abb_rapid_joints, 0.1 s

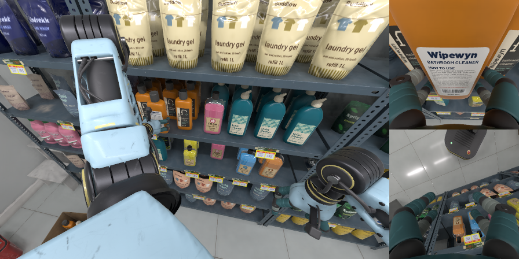R joints 73 9 -74 96 -107 104 148, 404 42 1160, 1 -1 -100, -41 91 -1, 64, tips 19 -40 131, 19 40 131, -19 40 131, -19 -40 131. L joints -15 130 -70 127 -32 -65 -90, 270 644 1141, 64 66 -41, 71 -70 -1, 71, tips 19 42 131, 19 -45 131, -19 -45 131, -19 43 131. Torso joints 900. Camera 100 73 1607, 41 61 -68, 83 -56 0
T_ROB_R: MoveAbsJ [72.7,8.8,-74.3,95.9,-106.7,104.3,148.2], vmax, fine, tool0;
T_ROB_R: g_MoveTo 63.9;
T_ROB_R: Set_thumb [18.7,-40.1,131.2];
T_ROB_R: Set_index [18.6,40.0,131.4];
T_ROB_R: Set_middle [-18.6,39.7,131.2];
T_ROB_R: Set_ring [-18.6,-40.3,130.8];
T_ROB_L: MoveAbsJ [-15.5,130.0,-70.4,127.3,-32.0,-65.5,-89.7], vmax, fine, tool0;
T_ROB_L: g_MoveTo 70.8;
T_ROB_L: Set_thumb [18.8,42.4,130.7];
T_ROB_L: Set_index [18.6,-44.6,131.1];
T_ROB_L: Set_middle [-18.6,-44.7,131.1];
T_ROB_L: Set_ring [-18.6,43.0,130.9];
Set_torso [900.4];

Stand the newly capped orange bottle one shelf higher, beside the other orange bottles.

T_ROB_R: MoveAbsJ [72.7,8.9,-74.2,96.1,-106.7,104.3,148.2], vmax, fine, tool0;
T_ROB_R: g_MoveTo 64.1;
T_ROB_R: Set_thumb [18.8,-39.9,131.2];
T_ROB_R: Set_index [18.6,39.9,131.5];
T_ROB_R: Set_middle [-18.6,39.5,130.9];
T_ROB_R: Set_ring [-18.6,-40.2,130.9];
T_ROB_L: MoveAbsJ [-15.7,128.9,-65.7,119.8,-30.7,-57.6,-89.6], vmax, fine, tool0;
T_ROB_L: g_MoveTo 56.3;
T_ROB_L: Set_thumb [18.6,7.4,123.1];
T_ROB_L: Set_index [20.6,7.4,113.6];
T_ROB_L: Set_middle [-16.6,8.3,113.1];
T_ROB_L: Set_ring [-16.6,-7.0,113.9];
